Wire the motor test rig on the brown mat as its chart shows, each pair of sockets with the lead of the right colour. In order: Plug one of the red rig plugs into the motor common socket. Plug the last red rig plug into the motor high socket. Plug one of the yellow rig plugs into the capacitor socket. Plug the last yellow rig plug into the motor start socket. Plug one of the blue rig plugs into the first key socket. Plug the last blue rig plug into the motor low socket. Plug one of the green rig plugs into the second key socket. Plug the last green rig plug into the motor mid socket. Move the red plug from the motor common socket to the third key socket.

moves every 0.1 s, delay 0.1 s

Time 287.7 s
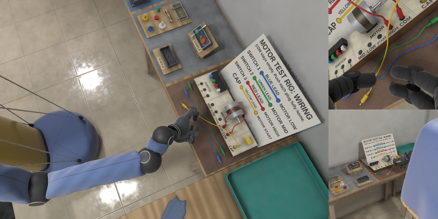C574 R538748303554576536486550415020t500478658i515520660m485520660e386717235

R491504529502508515500e507501583
R490503531501509516500e508495579
R489504532500509516500e509491571
R488510534497510518500e510489558
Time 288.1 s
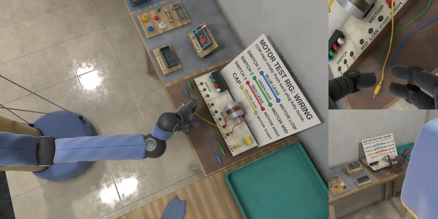C574 R534751314541585533466548419020t500478658i515520660m485520660e388719269

R488519537493512521500e514488539
R491523532491510519500e517489518
R495522517491505513500e518493498
R497516505493502507500e514496492
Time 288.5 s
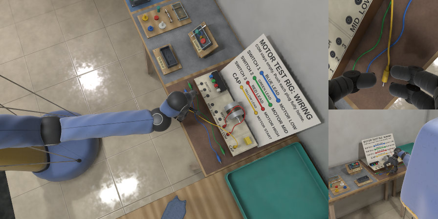C574 R530761326519596520443528422020t500478658i515520660m485520660e394714287

R498506501
hold
hold
hold
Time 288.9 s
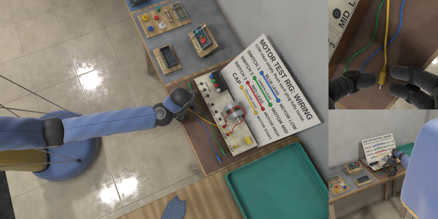C574 R530763326517597517442524422020t500478658i515520660m485520660e395714286

hold
R502502501495500505500
R504506502491501509500
R504508502490502510500
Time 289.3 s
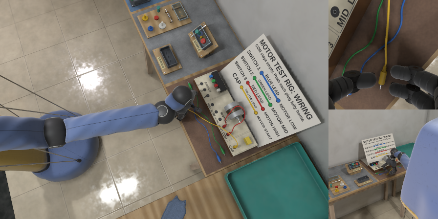C574 R531765327511599511441515421020t500478658i515520660m485520660e401711285

R502509501491502509500e524488498
R500508501493501506500e517490499
R498506501496500504500
R499503500498500502500
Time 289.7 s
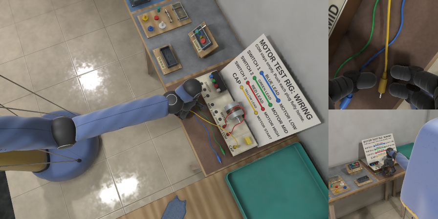C574 R531769326500600501438501421020t500478658i515520660m485520660e408707284

hold
R499498500
hold
Rt500504501i500495500m500496500
Rt500505501m500495500
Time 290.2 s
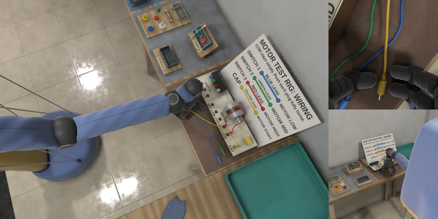C574 R531770326500600500438500421020t500478658i515520660m485520660e408707284

Ri500495500m500495500
Rt500504500i500495500m500495500
R499499500t500504500i500495500m500495500
Ri500495500m500495500
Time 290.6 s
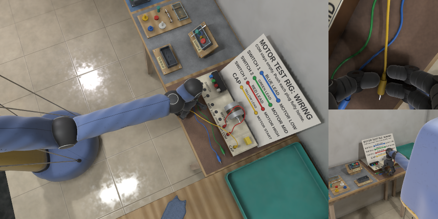C574 R531770326500600500438500421008t500484659i515514660m485514660e408707284

Rt500499500i500495500m500500499
Ri500494499m500501499
Rt500499499i500494499
Ri500494499
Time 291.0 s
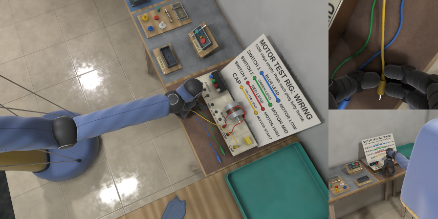C574 R531770326500600500438500421006t500483659i515509661m485514660e408707284

Rt500501499i500499499
Rt500504499i500499499m500498500
Rt500505498i500498498m500496499
Rt500506497i500497498m500496498
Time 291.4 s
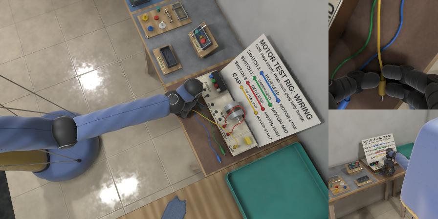C574 R531770326500600500438500421004t500484659i515507660m485514660e408707284

Ri500496498m500496498
hold
Rm500496498
hold
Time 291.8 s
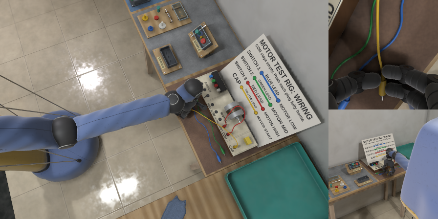C574 R531770326500600500438500421003t500485658i515507660m485514660e408707284

R499498501
hold
hold
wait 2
R499495500
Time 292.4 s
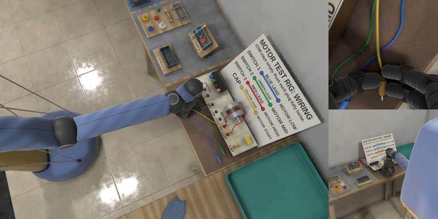C574 R531770326500600500438500421003t500485658i515507660m485514660e408707284

R499491500
R499488500
R498487500
R498485499
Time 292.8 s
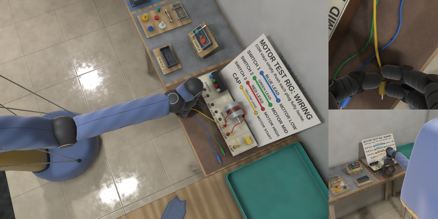C574 R531766326500600500438500421002t500485658i515506660m485513660e408707285

R497485498e500501498
R498489498
hold
hold
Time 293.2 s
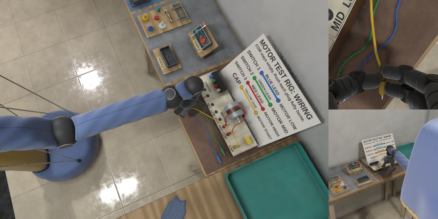C574 R531762325500600501438500422002t500485658i515506660m485513660e407707285

hold
hold
R499494497503500495500t500506498i500496498m500495498
R500488492508499489500t500508496i500494496m500493497
R501481486511498480500t500509495i500493496m500492496
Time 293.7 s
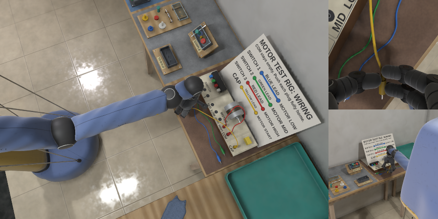C574 R531761325505600503438506421002t500486658i515506660m485513660e402710284

R504475482512498471500t500509495i500492496m500491496
R507476481508495465500t500510495e445527469
R513479483503491462500t500510494e454523448
R519485486497487462500t500511493i500492495m500490495e465516442
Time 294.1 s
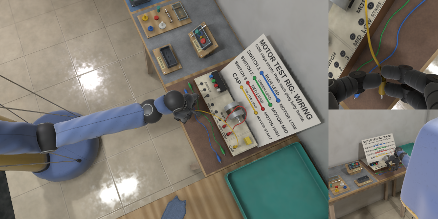C574 R535751318544588517453539421000t500486658i515505660m485513660e380721272

R524490489493486462500t500512493i500491495e477509440
R526493492489487462500e489502438
R526494492486488463500t500513492i500490494m500489494
R526494492484490463500
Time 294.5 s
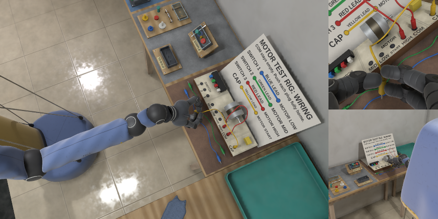C574 R547746313580557520493542409000t500487659i515505660m485513660e375723248

R526493493482493463500
R525495493481497464500t500514491i500489493m500487493
R525497492481500467500
R525503495486501476500e527492508
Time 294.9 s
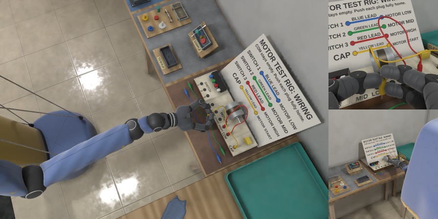C574 R559744309597517518516512402000t500487659i515504659m485513660e380720242

R524511498491501486500t500515491m500486493
R521513500496501493500t500515490i500490494
R515511502
R506505502
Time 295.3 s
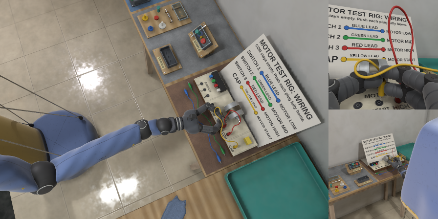C574 R569748308599501516516498401000t500487659i515503659m485512660e390718247

R501500501
hold
hold
hold
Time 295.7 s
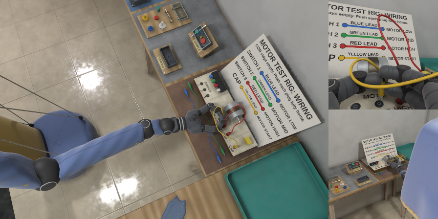C574 R570749309599501515515498401000t500487659i515502659m485512660e390717248

R500500502501500502500
R500502503502500503500
R500503503
R499504501500500501500
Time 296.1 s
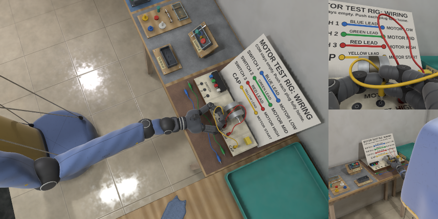C574 R571750309599503516516500401000t500487659i515502659m485512660e390717248

R499503500
R499503501
hold
hold
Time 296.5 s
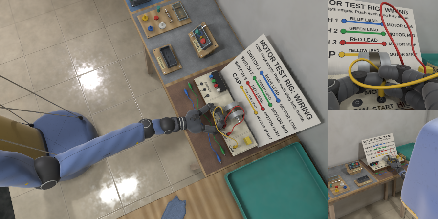C574 R571752309599504515515500401000t500487659i515502659m485512660e391717249

hold
hold
hold
R499501501
R499503501
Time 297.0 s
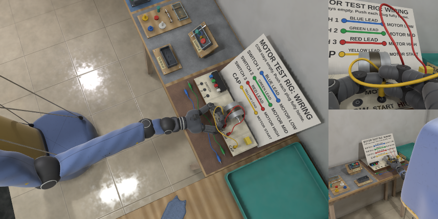C574 R571752309599505515515500401000t500487659i515502659m485512660e391717249

R498505501
R498507501
R498510501
R498511501
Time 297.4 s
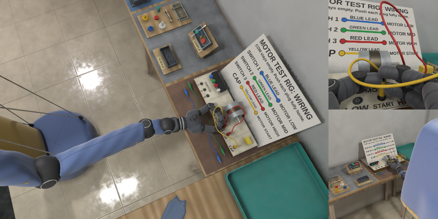C574 R571753309599504515515500401000t500487659i515502659m485512660e391717250

R498512501
R498509501
hold
R498509501500500501500
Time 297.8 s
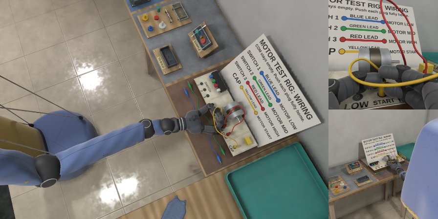C574 R571754309599504515515500401000t500487659i515502659m485512660e391717251

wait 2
R498511501
R498512501
hold
R498512501
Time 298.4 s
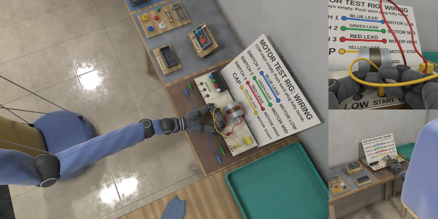C574 R571754309599504515515501401000t500487659i515502659m485512660e392717251

hold
hold
hold
hold
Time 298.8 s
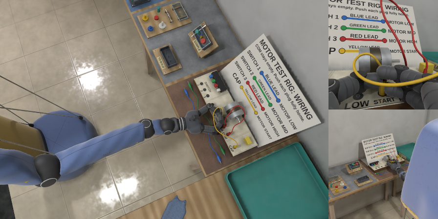C574 R571755310599504516516501401000t500487659i515499657m485513660e391717251

R499506501i500494497
R499502501t500510493i500500499m500490495
R499499500t500499497i500512502m500500498e501499496
R498497500t500492500i500516503m500507500
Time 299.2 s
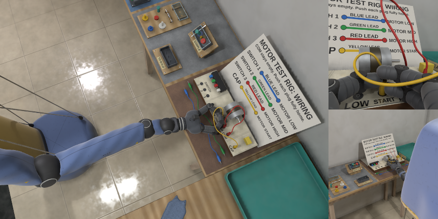C574 R571755310599505515515500401000t500487659i515500657m485513660e391717251

R495497499t500491500i500515503m500508500
R491495499t500492501i500518503m500507500
R482494497501500500500t500497501i500511502m500503500
R473494496502499503500t500499500i500505501
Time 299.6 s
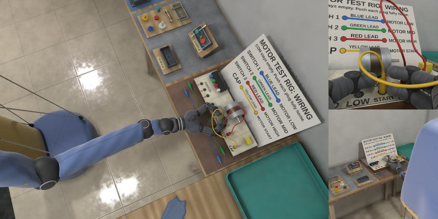C574 R568754309599505516516501401019t500478658i515519660m485520660e389718249

R465488496506498512500e471507474
R459481498510498521500i500499500m500499500e467506469
R457477503513499527500i500499500e463509491
R457478508514500530500e468510513
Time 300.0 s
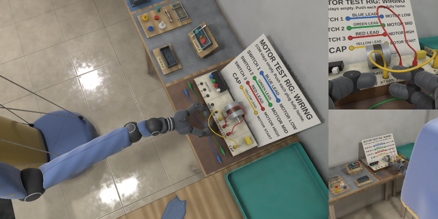C574 R551748308594529520515519403020t500478658i515521660m485520660e372722239

R461483515515503532500e481508529
R470493525518509534500e497505550
R481502535520515535500e510501572
R488507543519519534500e519495582
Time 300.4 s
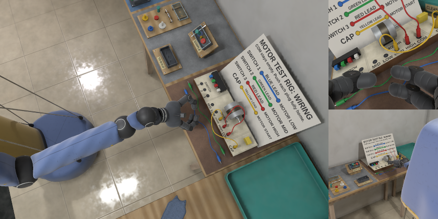C574 R537746318574563523488546412020t500478658i515521660m485520660e367725259

R490510547517523533500e528489577
R490510549514526532500e537483561
R490512547510526531500e547479543
R492518540504524530500e554476530
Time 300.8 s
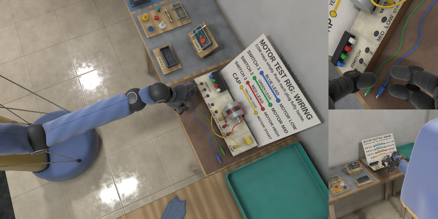C574 R533752337547586518438547437020t500478658i515520660m485520660e380719285

R495523529499519526500e553475524
R498523516497510519500
R499517506496503511500
R498507502
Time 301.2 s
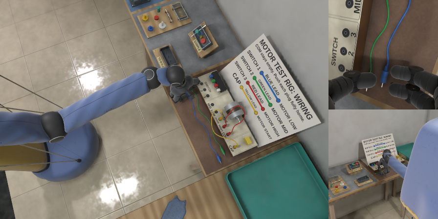C574 R531763344523597510418525449020t500478658i515520660m485520660e396712291

R498500501499500501500
hold
hold
hold
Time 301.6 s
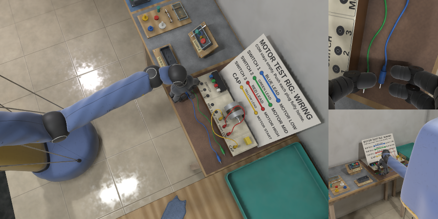C574 R531763345523597509417524449020t500478658i515520660m485520660e397711291

hold
R500499501
hold
hold
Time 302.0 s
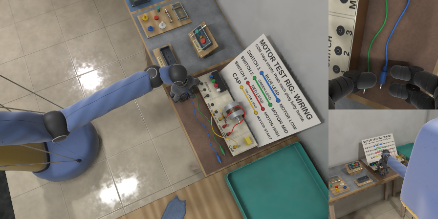C574 R531763345522597509417524449020t500478658i515520660m485520660e397711291

hold
R501503500500501502500
R502508500499501503500
R501510500
R500509499499500501500
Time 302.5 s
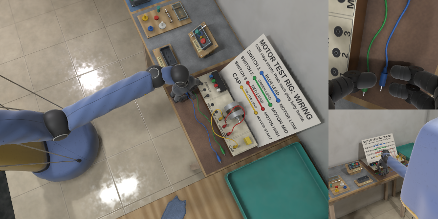C574 R532765345520598509417522449020t500478658i515520660m485520660e399710292

R498507499
R498505500
hold
Rm500501501
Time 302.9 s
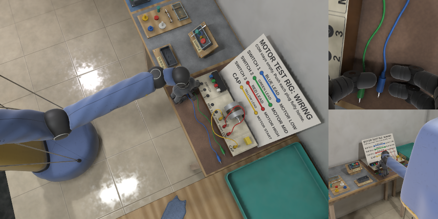C574 R532769344519598508416520449019t500478658i515520660m485519659e399710293

hold
hold
R500501501t500505500i500495500m500496501
hold
Ri500495500
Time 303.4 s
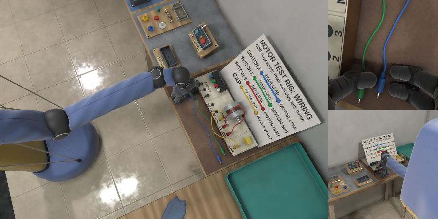C574 R532769344519598508416520449015t500480658i515518660m485518659e399710293

Rt500503500i500495500m500496501
R500500501t500503500i500495500m500496501
Rt500503500i500495500m500496501
Rt500504500i500495500m500496500
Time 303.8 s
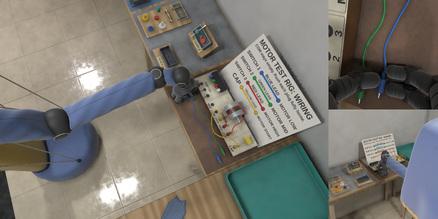C574 R532769345519598508416520449006t500484658i515512660m485514660e399709293

Rt500498500i500495500m500495500
Ri500495500m500501500
Ri500494499m500501500
Ri500494499
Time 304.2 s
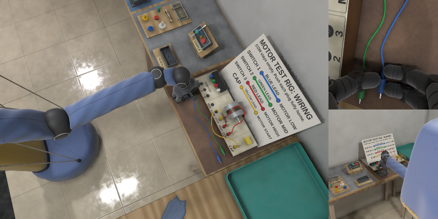C574 R532769345519598508416520449005t500483659i515508661m485512660e399709293

Rt500503499i500499499m500499500
Rt500505498i500499498m500497499
hold
hold
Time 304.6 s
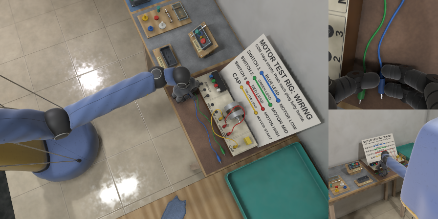C574 R533769345519598508416520449003t500484658i515507661m485512659e399709293

hold
R498496500
R498493500
R499490500i500497498
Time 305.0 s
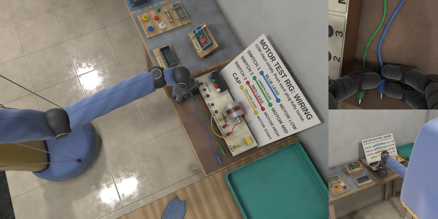C574 R532769345519598508416520449003t500484658i515508660m485512659e399710293

R498488500t500504498m500497499
R497485500t500505498i500496498
R496485500m500496499
R496490500
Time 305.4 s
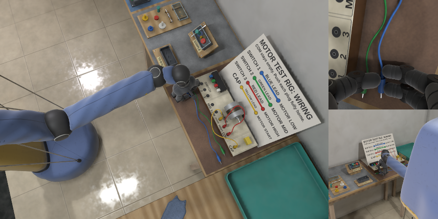C574 R532764344519598508416521449003t500484658i515507660m485512660e399710292

Rt500505497i500495497
hold
hold
R499498501
hold
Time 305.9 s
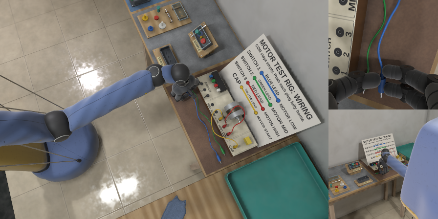C574 R531762344519598508416521449003t500484659i515508661m485512660e399710291

hold
R498497500
hold
hold
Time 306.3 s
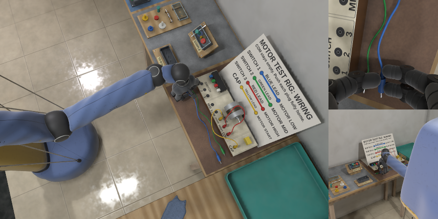C574 R531762344519598508416521449003t500484659i515508661m485512660e399710291

hold
R492495498500494496500t500506497i500494497m500495498
R484491494500487491500t500507496m500494497
R474488491500480486500
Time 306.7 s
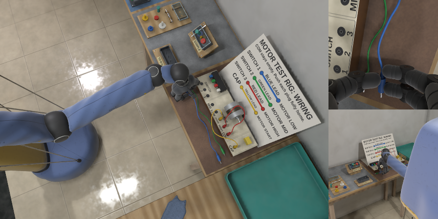C574 R530761344521597509418522446003t500484659i515507661m485512660e397711290

R467485489499475481500i500494496
R465486488497474477500
R466487489496475475500
R467489489496476473500e428518470
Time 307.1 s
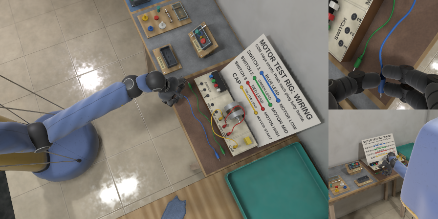C574 R517755339544588518454539420002t500484659i515507660m485511660e366724278

R468491489496479470500
R468493488495480468500
R466494488493481466500
R465495489492483464500
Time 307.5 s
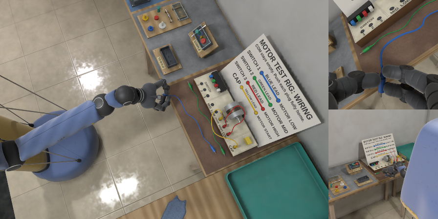C574 R504751335570566528499541409002t500485659i515507660m485511660e340728255

R477494495491486464500
R495492502491489466500
R519493510493492474500
R539494516496496483500e537501502
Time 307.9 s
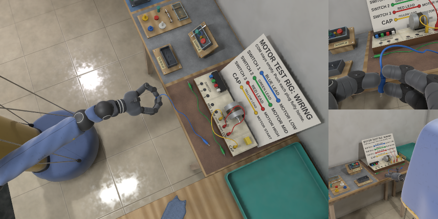C574 R498748334587532537531520407002t500485659i515507660m485511660e334727239

R550493520497498489500e548501514
R550494521498499491500e548500519
R548492522498499492500e547498521
R547492522497499492500
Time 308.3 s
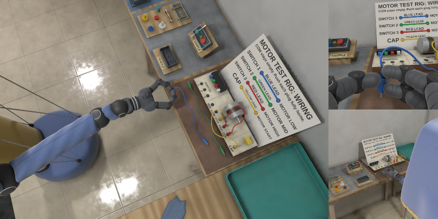C574 R520746342590519538537510408002t500484659i515507660m485511660e354727247

R548492521497499492500
R548494520498499493500
R541500517498499495500e542491520
R533507514498500497500e535491518
